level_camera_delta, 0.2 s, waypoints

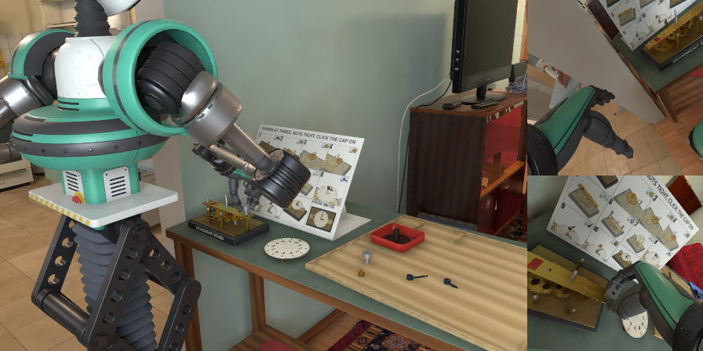R -74 469 1261, 1 100 0, 79 -1 61, 19, tips 14 29 124, 24 64 127, 6 62 126, -10 43 56, -22 41 51. L -454 449 1377, 0 100 0, -68 0 -73, 96, tips 15 12 123, 21 -106 124, 4 -106 125, -13 -107 122, -28 -104 102. Base. Camera 1390, -1 29 96, 100 5 0

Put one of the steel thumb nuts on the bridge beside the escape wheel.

R500499500499465500503t500497500i500501499m500500500r500500500l500500500 L500500500 B500500500
